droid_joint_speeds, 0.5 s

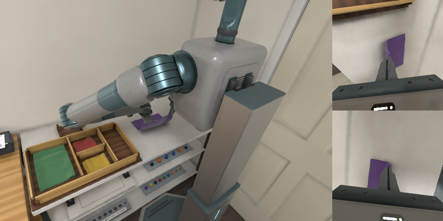R joints 49 41 -96 128 21 -94 4, 454 -198 115, 41 -15 -90, -91 1 -41, 3. L joints 48 32 -95 121 19 -65 4, 461 6 108, 38 -38 -85, 91 -1 41, 3. Torso joints 929. Base. Camera -319 550 855, 62 -56 -56, -60 -79 12

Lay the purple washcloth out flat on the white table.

[-0.20, -0.02, -0.17, -0.01, -0.46, -0.03, 0.17, 1.00, -0.22, -0.01, -0.10, -0.01, -0.49, -0.04, 0.11, 1.00, 0.000, 0.000, 0.000, 0.000]
